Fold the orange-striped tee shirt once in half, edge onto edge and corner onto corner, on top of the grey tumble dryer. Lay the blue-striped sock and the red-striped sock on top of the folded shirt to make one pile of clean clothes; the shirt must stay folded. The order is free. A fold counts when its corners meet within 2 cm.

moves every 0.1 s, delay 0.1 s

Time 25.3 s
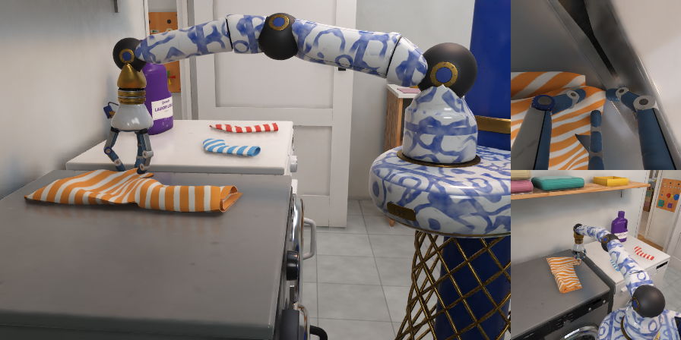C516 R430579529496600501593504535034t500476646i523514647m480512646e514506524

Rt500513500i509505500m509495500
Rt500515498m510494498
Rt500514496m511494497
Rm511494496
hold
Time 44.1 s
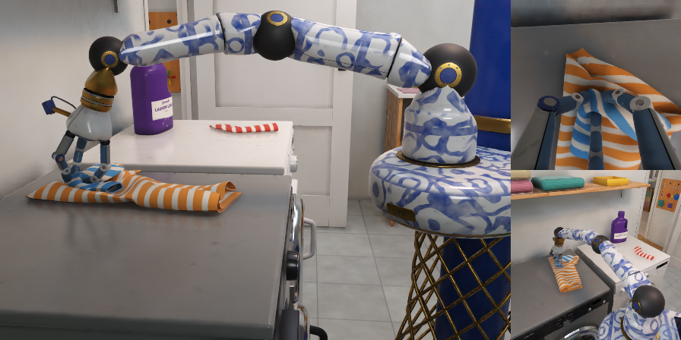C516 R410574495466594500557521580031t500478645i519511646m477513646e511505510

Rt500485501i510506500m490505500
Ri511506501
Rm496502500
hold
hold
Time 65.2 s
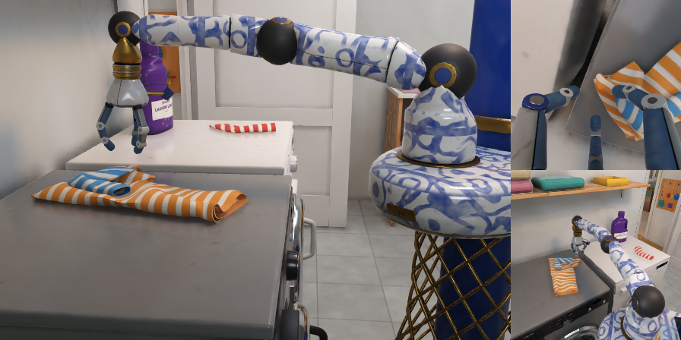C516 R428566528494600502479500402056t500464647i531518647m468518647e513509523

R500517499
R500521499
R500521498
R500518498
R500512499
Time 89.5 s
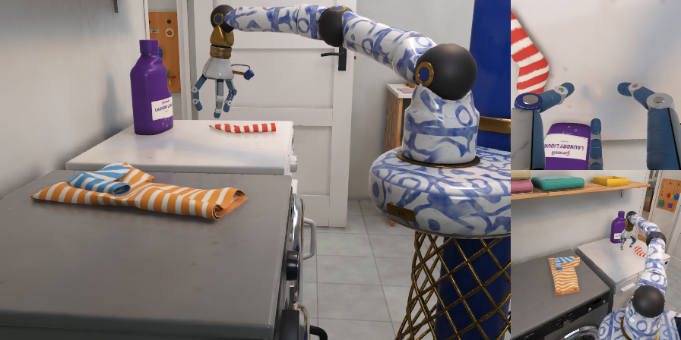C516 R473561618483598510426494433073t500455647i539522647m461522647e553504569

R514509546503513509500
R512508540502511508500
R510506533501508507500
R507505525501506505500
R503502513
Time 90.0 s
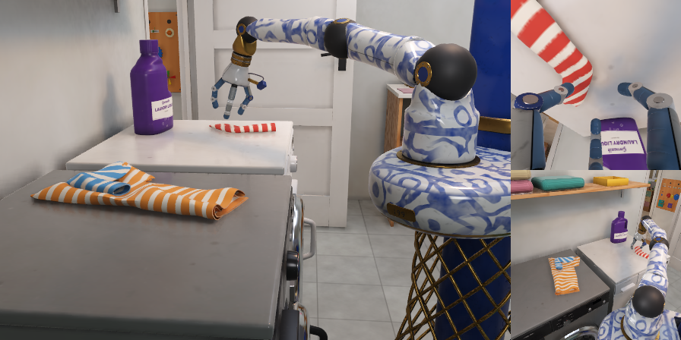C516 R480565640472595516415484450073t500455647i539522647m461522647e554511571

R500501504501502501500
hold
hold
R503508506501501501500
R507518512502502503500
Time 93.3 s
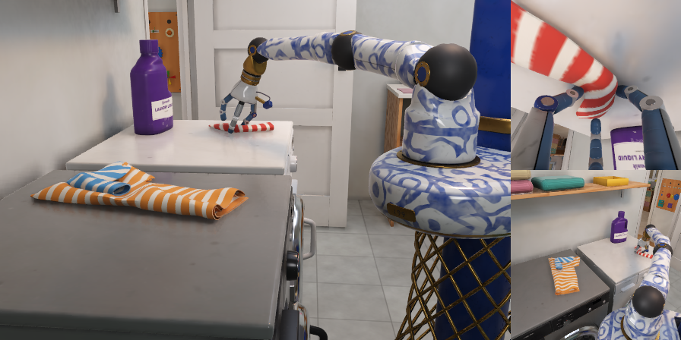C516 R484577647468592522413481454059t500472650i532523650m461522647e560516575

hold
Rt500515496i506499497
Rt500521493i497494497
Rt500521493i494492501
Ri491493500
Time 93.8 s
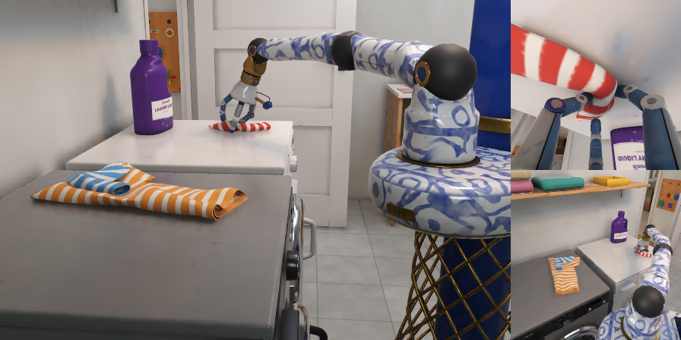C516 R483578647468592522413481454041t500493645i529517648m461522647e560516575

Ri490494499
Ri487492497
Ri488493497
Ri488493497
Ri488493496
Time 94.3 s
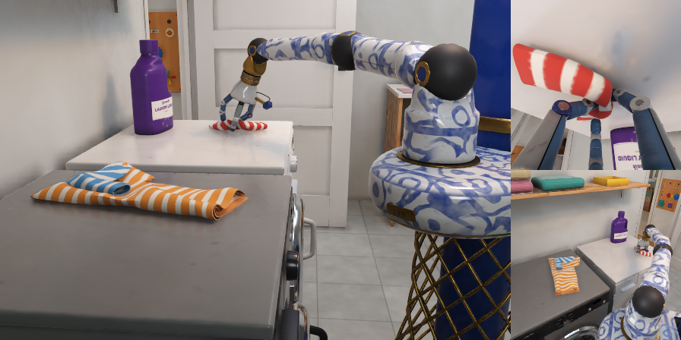C516 R483578647468592522413481454030t500498643i519511648m461522647e560516575

Ri487493495
Ri486493495
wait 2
R500486497i485493494
R499470492
R499456484499500498500
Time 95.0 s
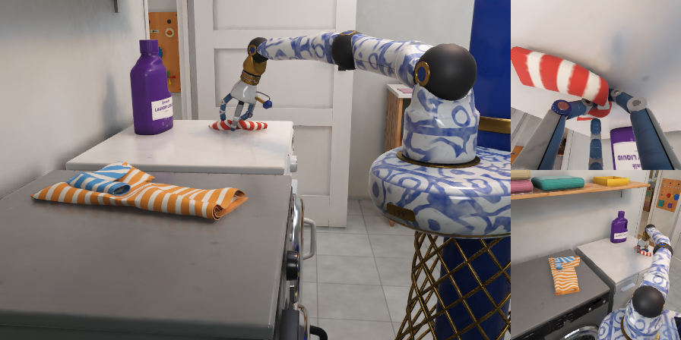C516 R483574646468592522413481454029t500496644i518509649m461522647e562512575

R499448475497500497500i485493493e506464495
R499445464497500496500e510457493
R499447453497500496500
R497460442497500497500
R495474434497501497500
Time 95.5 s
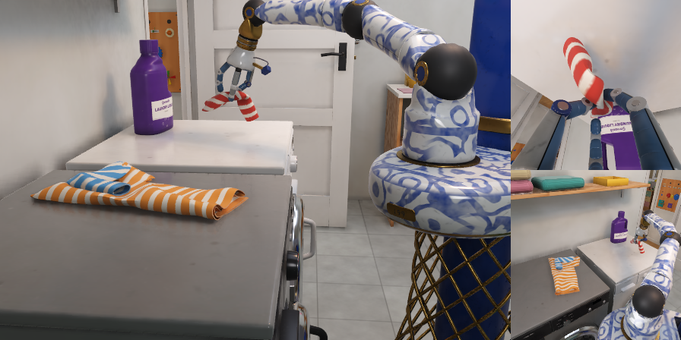C516 R483547628472594520412484455029t500496644i518508649m461522647e570491571

R494487428497501498500
R493495427497501499500
R493498427497501499500
R492498426497502499500
R492499426
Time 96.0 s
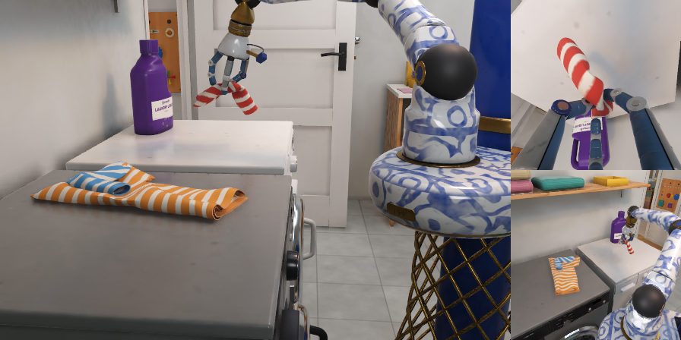C516 R479542591475595518411484457029t500496644i518508649m461522647e575475564

R492500426498501499500
R492500426498501498500
R491500425498502499500
R491501426498502499500e480489482
R491502427497501499500e476492481
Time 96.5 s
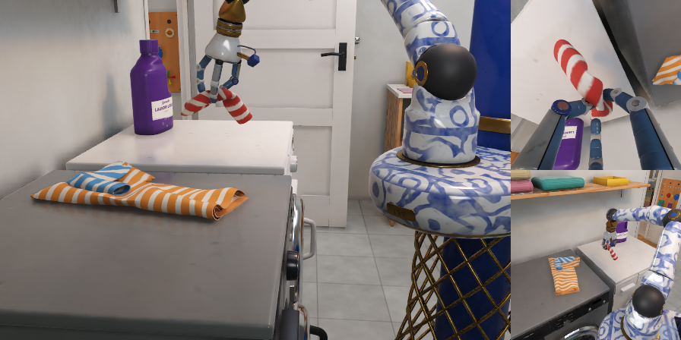C516 R475541551476596517409485461029t500496644i518508649m461522647e567465553

R489504428497501499500e472493478
R489505427498502499500e469496476
R488505428
R488506429498502500500
R488506432498502500500
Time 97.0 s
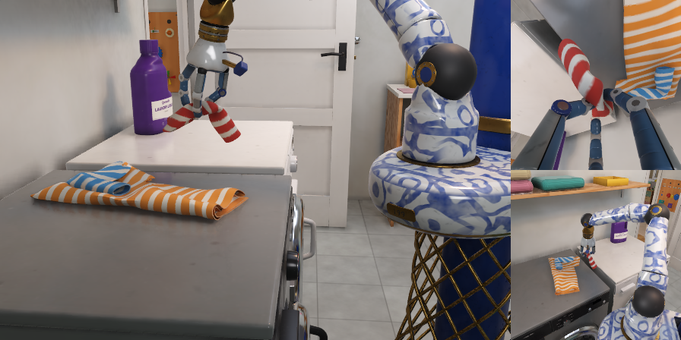C516 R469544512479596515408485464029t500496644i518508649m461522647e550463539

R489506437498502499500
R490506443
R491505450498501500500
R493503459
R494503467499501500500
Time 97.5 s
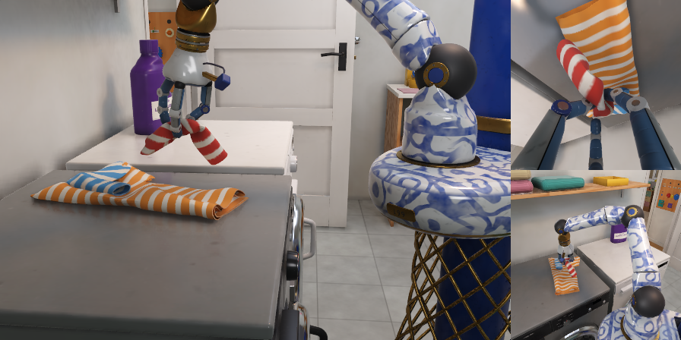C516 R464547482481597514406486468029t500496644i518508649m461522647e535467524

R497502481
hold
hold
R500499500
hold
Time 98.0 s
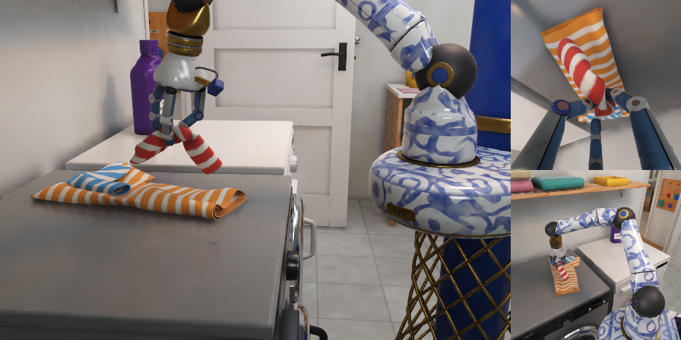C516 R463548475481597513406486468029t500496644i518508649m461522647e533468521

hold
hold
hold
hold
hold
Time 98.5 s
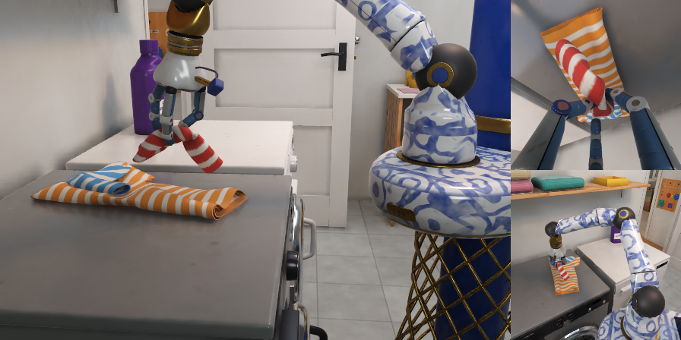C516 R463548475481597513406486468029t500496644i518508649m461522647e533468521

hold
hold
hold
hold
hold
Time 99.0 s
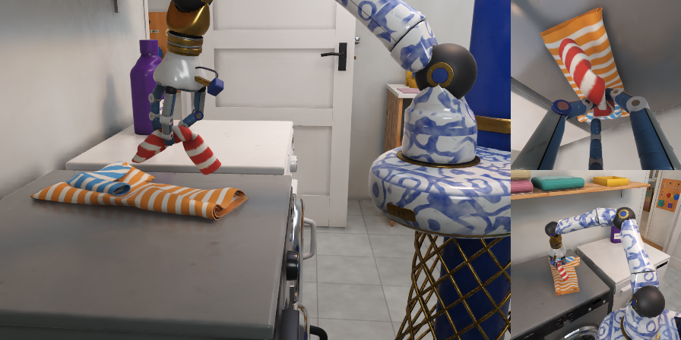C516 R463548475481597513406486468029t500496644i518508649m461522647e533468521

hold
hold
hold
hold
hold
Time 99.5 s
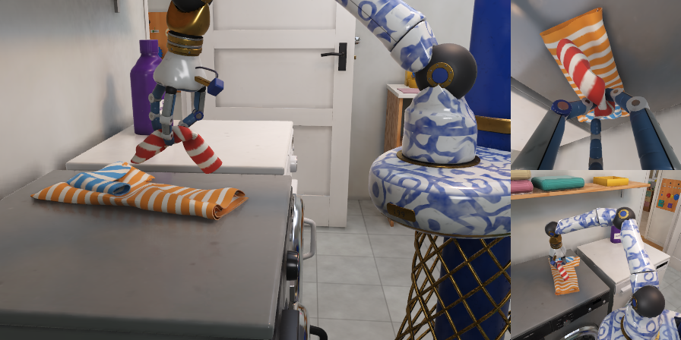C516 R463548475481597513406486468029t500496644i518508649m461522647e533468521

hold
hold
hold
hold
hold
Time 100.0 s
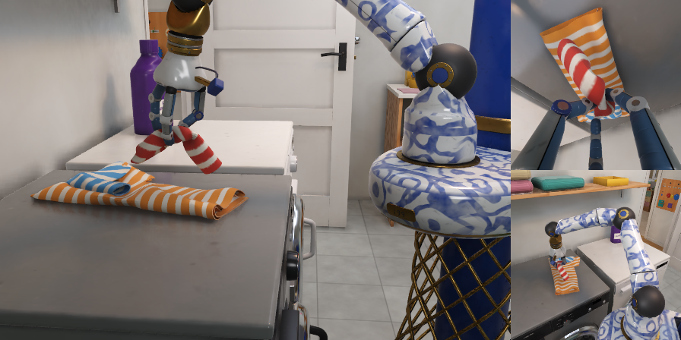C516 R463548475481597513406486468029t500496644i518508649m461522647e533468521

hold
hold
hold
hold
hold
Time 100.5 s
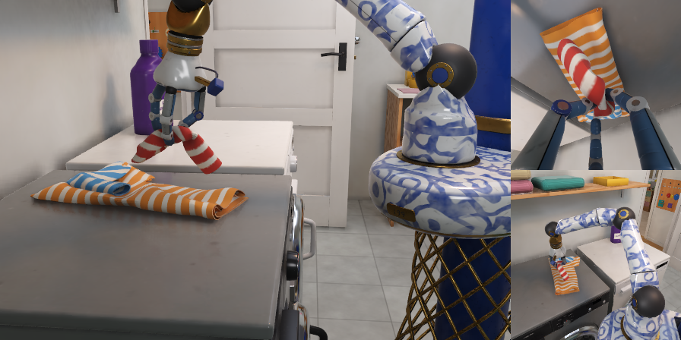C516 R463548475481597513406486468029t500496644i518508649m461522647e533468521

hold
hold
hold
hold
R501510504500499500500
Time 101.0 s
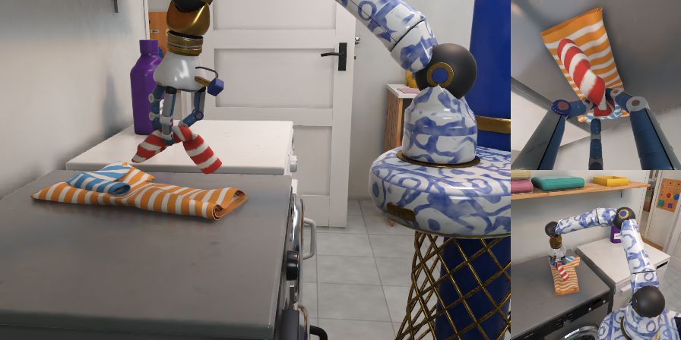C516 R463548475481597513406486468029t500496644i518508649m461522647e533468521

R501520508
R501527510500498500500
R501530509501498500500
R500532507501498500500
R498531504500498500500
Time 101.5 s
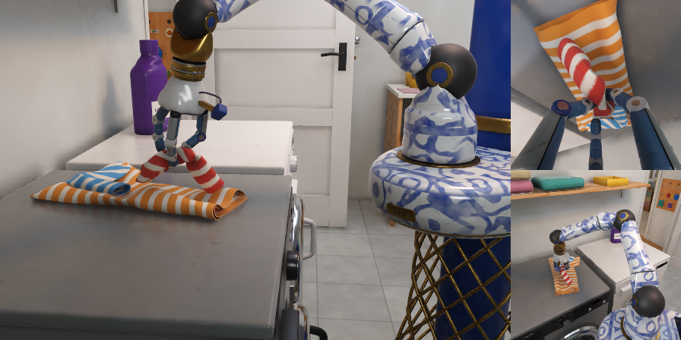C516 R463562479480597514407486465029t500496644i518508649m461522647e530473524

R497529502
R497525501
R498520501500499500500
R499514500
R499507500
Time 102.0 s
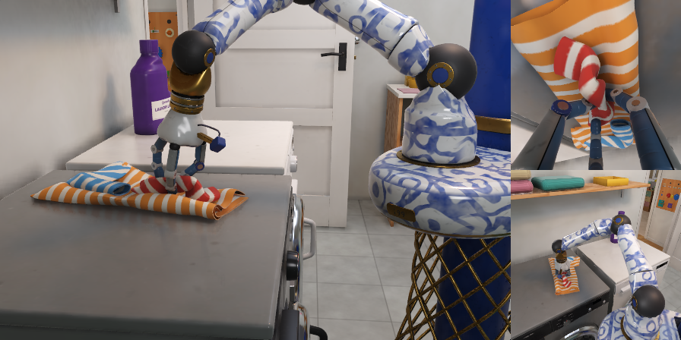C516 R462574480481597513408487463029t500496644i518508649m461522647e526479525

hold
hold
R500500500
Rt500488503i501503498
Rt500490499i506506499
Rt500490500
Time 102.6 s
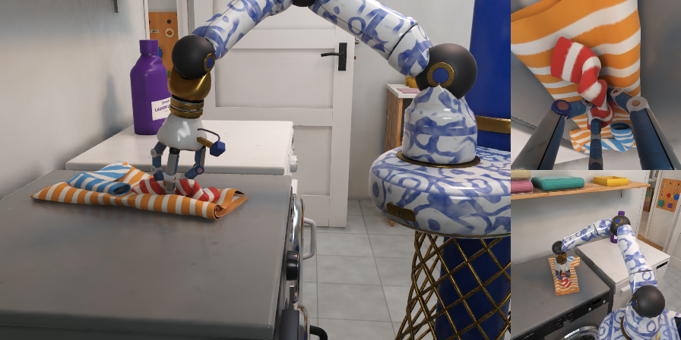C516 R462575480480597513408486463033t500491645i518509648m461522647e526479525

Rt500488500i507505499
Rt500484502i508505499
Rt500483502i509505499
Rt500484501
hold
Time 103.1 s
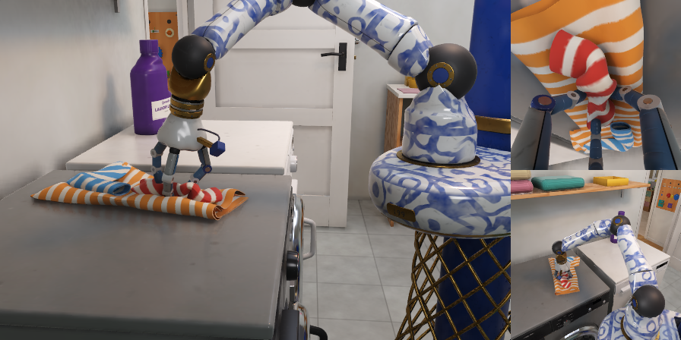C516 R462575480480597513408486463056t500470646i529517647m461522647e526479525

hold
hold
hold
hold
R500486500t500495500i505503500m502499500
R500471500t500490500i510505500m497502500
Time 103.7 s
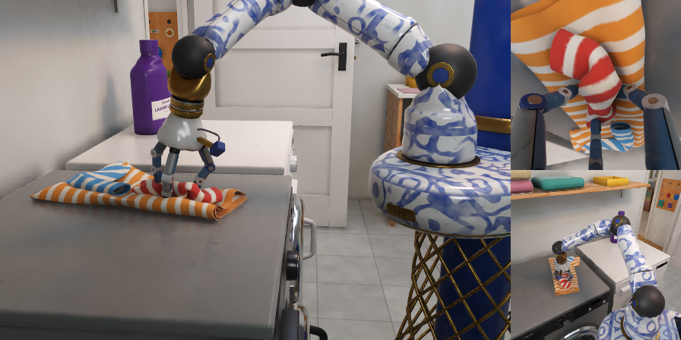C516 R462575480481597513408487463063t500462646i532518647m461522647e526478525

R502458501499500499500t500485500i514508500m492505500
R503452502498500497500t500483500i516509500m487507500
R505452505497500494500t500487500i512507500m489506500
R507457506495500492500
R507465506494500491500
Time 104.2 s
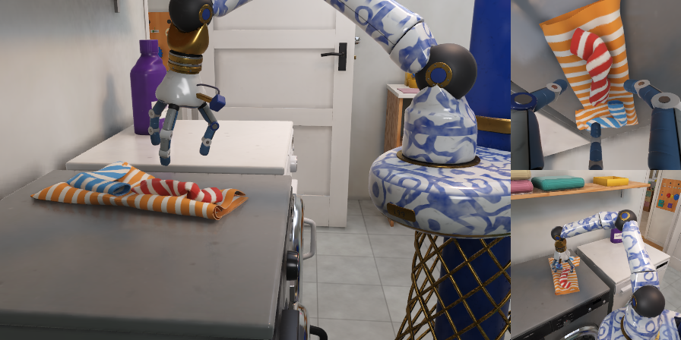C516 R464551481486598509407490463100t500442646i550529647m450529647e533471527

R506473505495500492500
R503485503
hold
hold
R501500500
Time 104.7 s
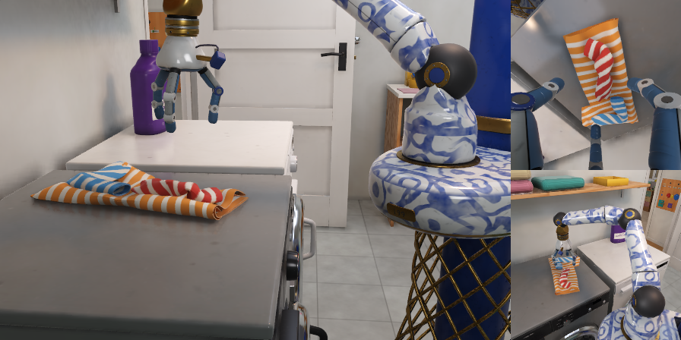C516 R466542483494600504407496464103t500440646i552530647m449529647e535470529

hold
hold
hold
hold
hold
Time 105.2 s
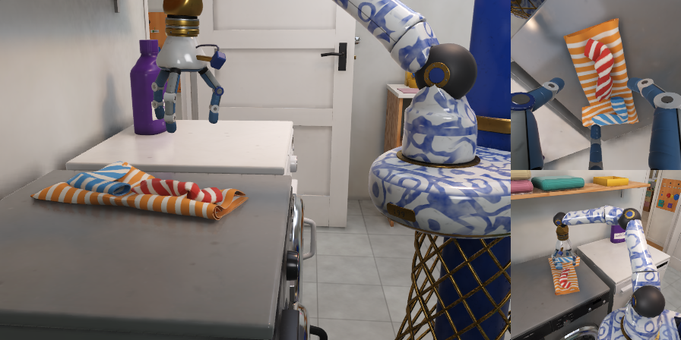C516 R466542483494600504407496464103t500440646i552530647m449529647e535470529

hold
hold
hold
hold
hold
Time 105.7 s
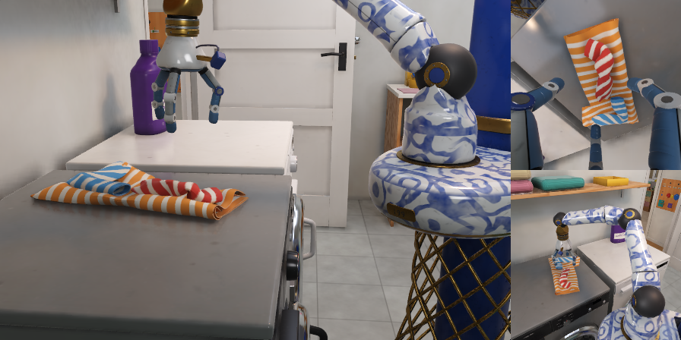C516 R466542483494600504407496464103t500440646i552530647m449529647e535470529

done
